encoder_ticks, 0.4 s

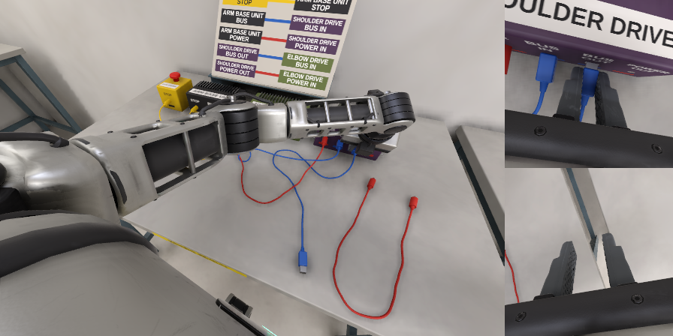R joints 106 87 -95 120 -94 83 -147, 403 -380 173, 34 0 -94, 0 -100 0, 30. L joints 71 0 -75 61 38 -79 67, 611 -15 48, 52 6 -85, 13 -99 1, 15. Torso joints 408. Base. Head 30 49. Camera 107 39 428, 57 33 -75, 50 -87 0
3255,3037,970,3409,975,2990,375,30,2857,2051,1191,2738,2481,1145,2806,15,408,0,0,2048,2387,2603

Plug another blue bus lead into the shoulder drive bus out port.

3254,3034,969,3405,974,2989,374,30,2865,2033,1197,2680,2484,1172,2778,0,408,0,0,2048,2387,2603
